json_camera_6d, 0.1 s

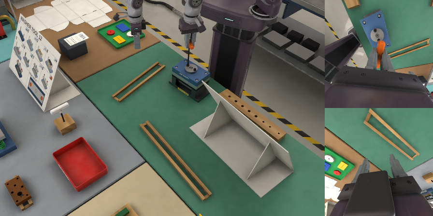R -123 -322 1569, 0 68 74, 10 73 -67, 60. L 121 -285 1433, 0 68 74, -97 18 -17, 15. Base. Camera 1974, 0 -67 -74
{"right": {"position": [-0.123, -0.322, 1.569], "rotation": [0.995, -0.075, 0.068, 0.101, 0.732, -0.673], "gripper": 0.060}, "left": {"position": [0.121, -0.285, 1.433], "rotation": [0.246, 0.715, -0.654, -0.969, 0.180, -0.167], "gripper": 0.015}, "base": [0.000, 0.000, 0.000]}

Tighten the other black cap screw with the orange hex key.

{"right": {"position": [-0.123, -0.322, 1.569], "rotation": [0.995, -0.074, 0.069, 0.101, 0.733, -0.673], "gripper": 0.060}, "left": {"position": [0.121, -0.286, 1.433], "rotation": [0.646, 0.563, -0.515, -0.763, 0.477, -0.435], "gripper": 0.000}, "base": [0.000, 0.000, 0.000]}
